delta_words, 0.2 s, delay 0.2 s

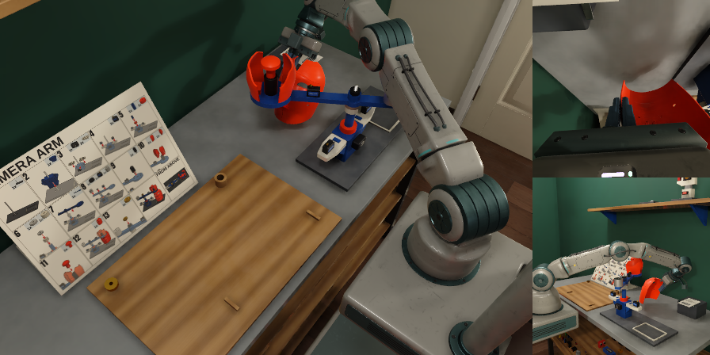R 56 824 1039, -41 77 -50, 79 3 -61, 4. Base. Camera 946, 0 78 63, 100 0 0

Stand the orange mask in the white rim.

R right 5 up 22 near 1 tipaway 2 ccw 2 tipright 1 close 4 B500500500
